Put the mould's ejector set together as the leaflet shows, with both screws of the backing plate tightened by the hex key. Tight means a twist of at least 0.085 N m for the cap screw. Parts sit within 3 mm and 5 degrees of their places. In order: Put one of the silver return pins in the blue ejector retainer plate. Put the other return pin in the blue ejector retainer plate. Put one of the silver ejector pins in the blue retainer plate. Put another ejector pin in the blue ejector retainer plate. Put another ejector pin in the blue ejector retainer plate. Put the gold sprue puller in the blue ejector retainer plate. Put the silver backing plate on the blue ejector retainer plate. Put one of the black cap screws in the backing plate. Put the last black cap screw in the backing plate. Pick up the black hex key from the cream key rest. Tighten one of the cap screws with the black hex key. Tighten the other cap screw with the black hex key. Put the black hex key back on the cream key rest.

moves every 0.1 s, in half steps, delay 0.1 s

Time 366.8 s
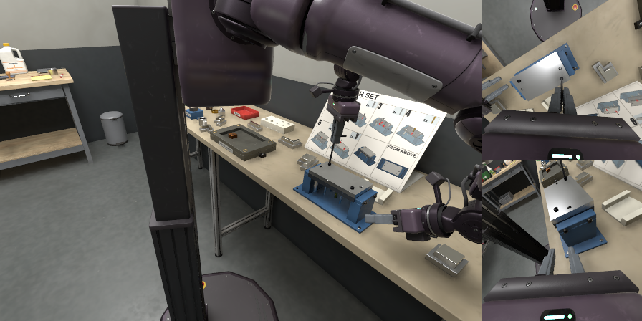C530 R584611371451557566587528541026e564516304 L572581421500600500498500600004e555487489

L498502501
hold
L496502501
hold
L497502499
hold
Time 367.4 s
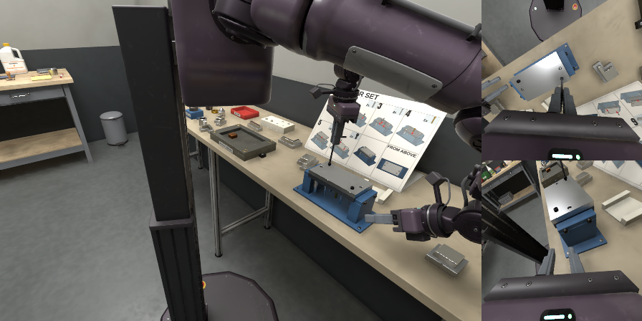C530 R584611371451557566587528541026e564516304 L572582421500600500498500600004e555488488

hold
hold
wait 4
L498500501500514500500
L498500501499530498500
L498500501497536499500
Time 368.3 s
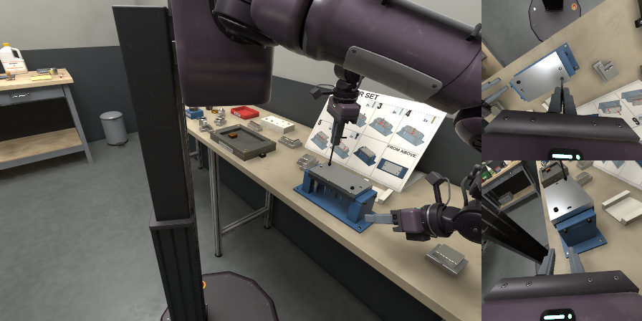C530 R584611371451557566587528541026e564516304 L572582421500600500502500600004e555488488

L498500501498540501500
L496500501500564500500
L496500499499590498500e502480489
L496500499499600498500
L496500499500602500500
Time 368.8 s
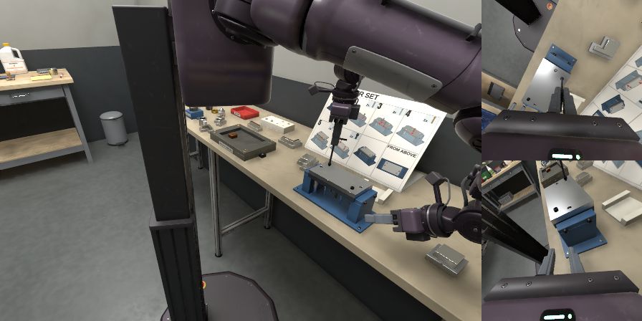C530 R584611371451557566587528541026e564516304 L572582421500600500555500584004e555485487

L496500501500602500500e501478491
L496500501500602500500
L496500501500602500500
L496500499499602498500e501474485
L496500501499602498500
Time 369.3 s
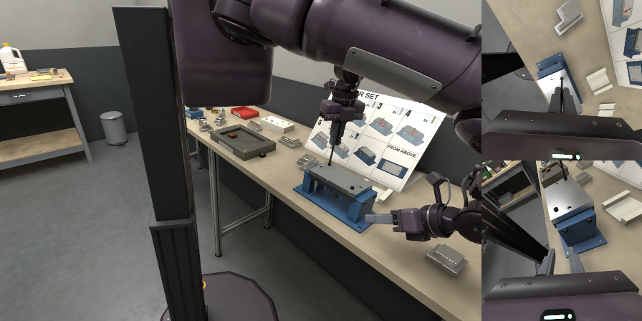C530 R584611371451557566587528541026e564516304 L571582421500600500600500501004e556479484

L496500501500602500500
L496500501500604500500
L497498503499604498500e498476484
L497498503499602498500
L499498503499596498500e497474486
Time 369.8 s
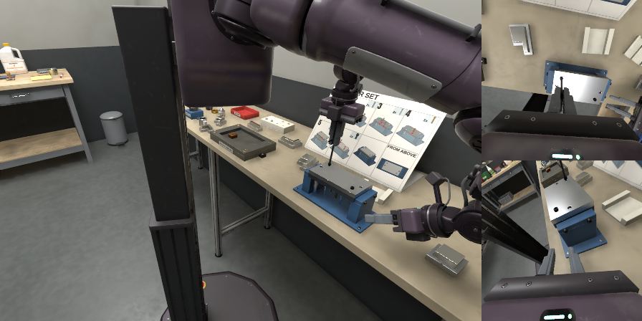C530 R584611371451557566587528541026e564516304 L571582421500600500556500417004e555472481

L499500503499574498500
L498500501499554498500
L496500501500566500500
L497500503498590501500e496476482
L498500505498600501500
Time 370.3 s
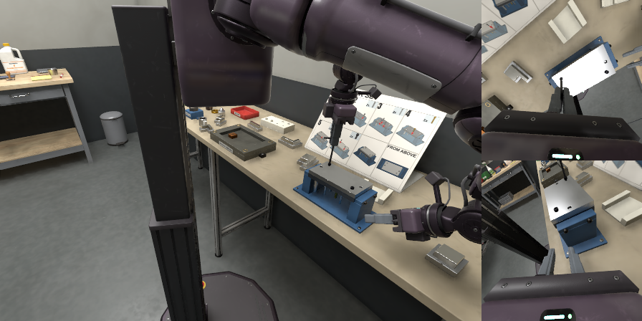C530 R584611371451557566587528541026e564516304 L571582421500600500486500401004e555466477

L497500503500602500500
L497500503499602498500e499492492
L499500503500602500500
L499500503498602501500e500504506
L499500503498604501500e501510508
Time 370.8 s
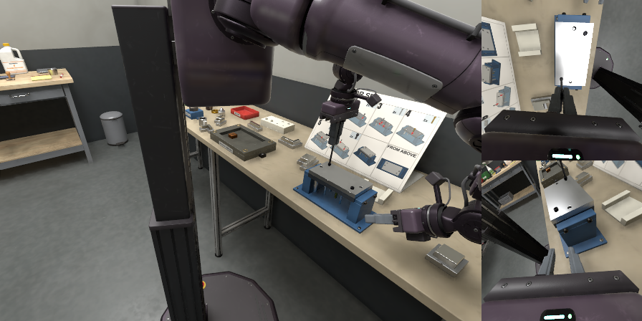C530 R584611371451557566587528541026e564516304 L571582421500600500410500456004e554461473

L499500503500604500500e503510508
L498500501500602500500
L498500501500602500500e502502499
L498500501500602500500
L498500501500602500500
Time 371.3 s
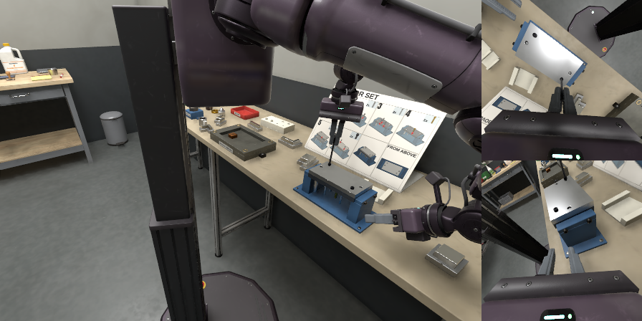C530 R584611371451557566587528541026e564516304 L571582421500600500414500550004e554462474

L498500501500600500500
L498500501500584500500
L498500501500564500500
L498500501497556499500e492476467
L498500501497546499500e483454434
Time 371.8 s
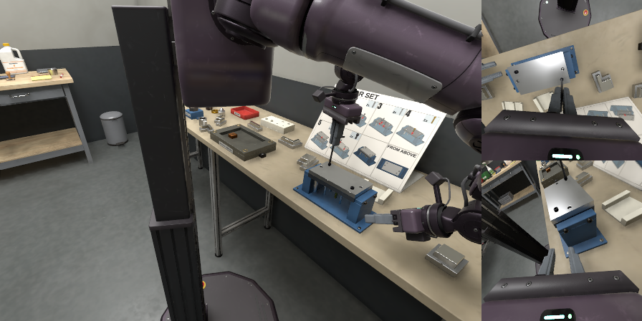C530 R584611371451557566587528541026e564516304 L571582421500600500479500598004e553457469

L498500501500524500500
hold
hold
hold
L499498503499500498500
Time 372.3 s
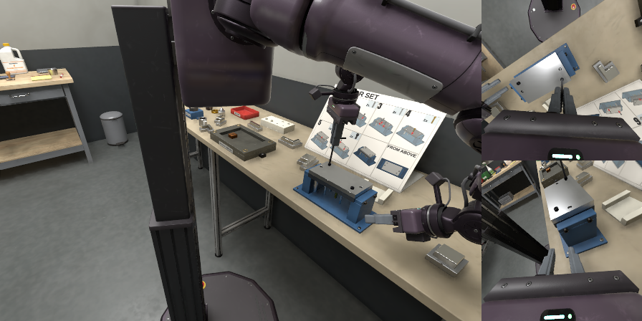C530 R584611371451557566587528541026e564516304 L571582421499600500501500600004e550450460

hold
hold
hold
hold
hold
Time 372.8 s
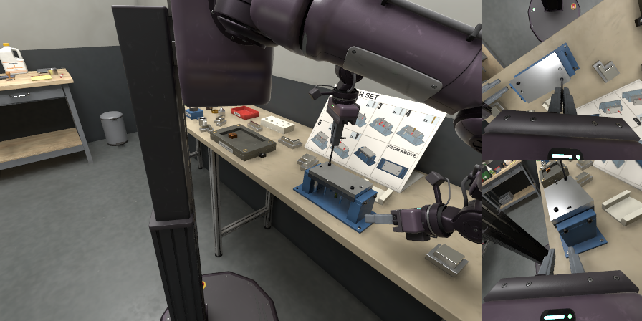C530 R584611371451557566587528541026e564516304 L571582421500600500501500600004e550450460

L499498503
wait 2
L499496503500498500500
L501494502500496500500
L499492503499496498500
L498492501499496498500
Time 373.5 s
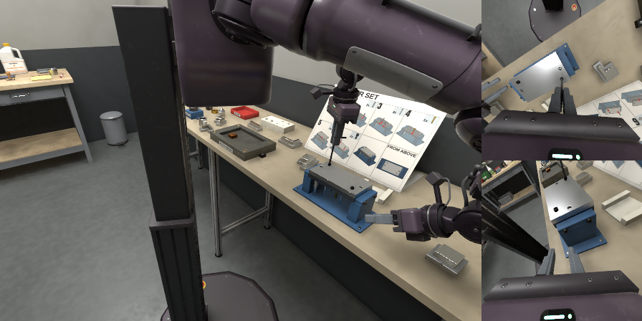C530 R584611371451557566587528541026e564516304 L572582421499600500499500600004e550450460

hold
L496498501500492500500
L497498503500456500500e503508509
L497498503500418500500
L497498503500400500500e521550565
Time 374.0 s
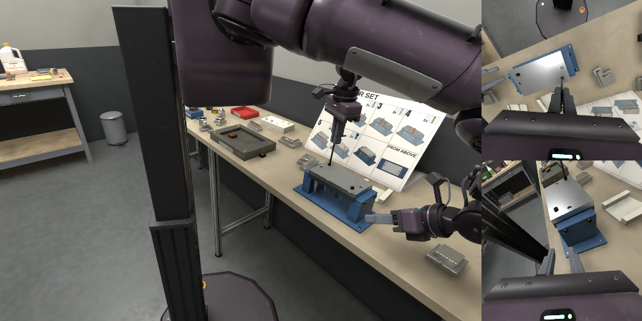C530 R584611371451557566587528541026e564516304 L572581421500600500474500597004e550450462

L495500504498398501500e526580591
L496500508500398500500
L496500506500398500500
L495498498500398500500
L492498496500398500500
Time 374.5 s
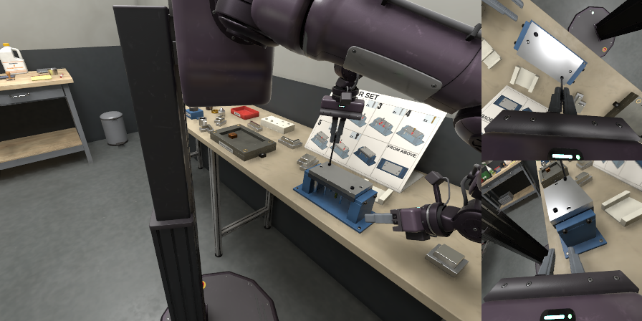C530 R584611372451557566587528541026e564516304 L572581422500600499405500532004e553464477

L494500500500398500500
L496500501500398500500
L498500501500398500500
L498498501500398500500
L497498499500398500500
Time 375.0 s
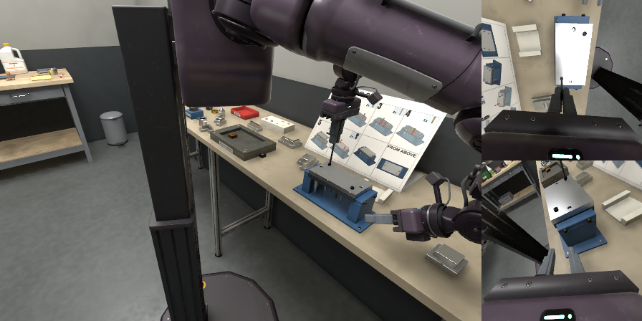C530 R584611371451557566587528541026e564516304 L571581421500600499420500440004e555472483

L495500498500398500500e503522508
L496500499500398500500
L498498501500398500500e501514504
L498498501500396500500
L498498501500396500500e503518501
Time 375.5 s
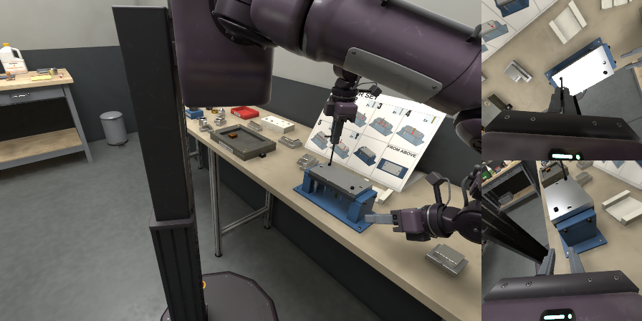C530 R584611371451557566587528541026e564516304 L571581421500600499506499400004e555478485

L498500501500398500500
L498500501500398500500
L498500501500398500500
L498500501500398500500e502502495
L498500501500398500500e502492493
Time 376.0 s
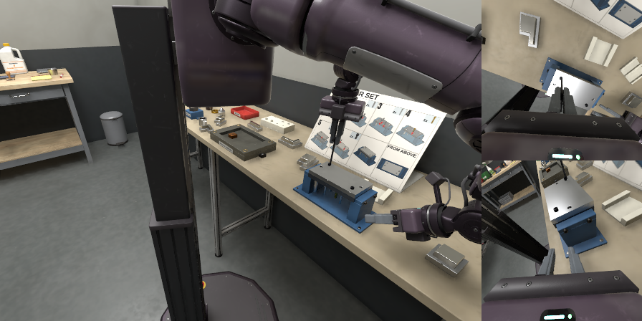C530 R584611371451557566587528541026e564516304 L571581421500600500586500449004e555484487

L499498503500398500500
L499498503500398500500e501500497
L499498503500398500500e501494497
L499498503498398501500e499502503
L499500504498396501500e499508503
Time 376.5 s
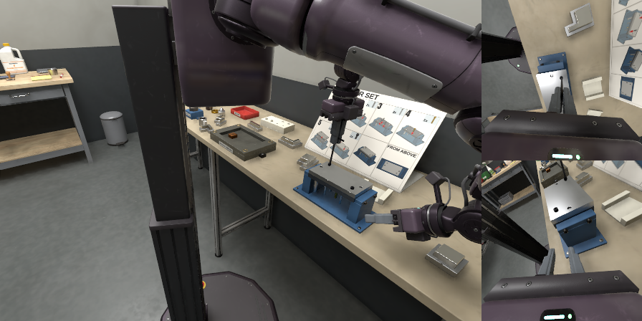C530 R584611371451557566587528541026e564516304 L572581421500600500590500543004e555483486

L499498503500398500500e501498497
L497498503500398500500e500496500
L497498503500398500500
L497500503500404500500e499518509
L499500503500440500500
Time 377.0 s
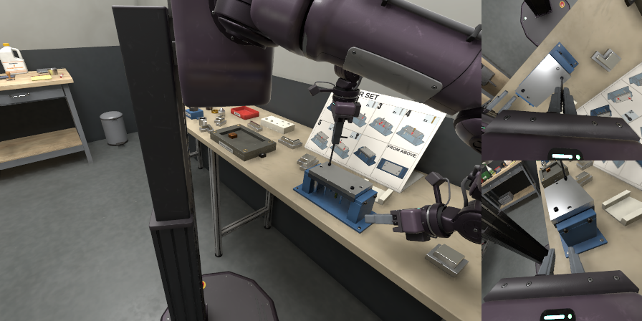C530 R584611371451557566587528541026e564516304 L572581421500600500514500599004e555484487

hold
L496498501
hold
hold
hold
hold
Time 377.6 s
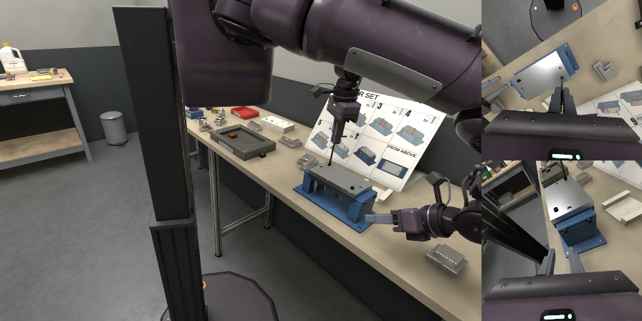C530 R584611371451557566587528541026e564516304 L572581421500600500498500600004e555485488

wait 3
L495500504
hold
L496502501
hold
L498502501
hold
